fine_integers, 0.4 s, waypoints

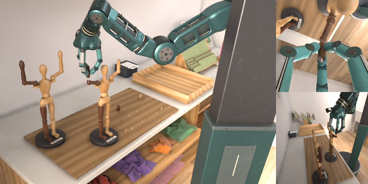R 47 553 371, 0 1 -100, -75 -66 -1, 10, tips 0 -14 152, 11 6 153, -12 7 152. Base. Camera -921 451 785, 88 -8 -46, -7 -100 6
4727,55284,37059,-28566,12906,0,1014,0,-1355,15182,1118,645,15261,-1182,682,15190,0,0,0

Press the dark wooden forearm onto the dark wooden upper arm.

4704,55221,36832,-28575,12901,-49,0,0,-243,14653,-393,-261,14355,228,-124,14377,-6,-2,-4
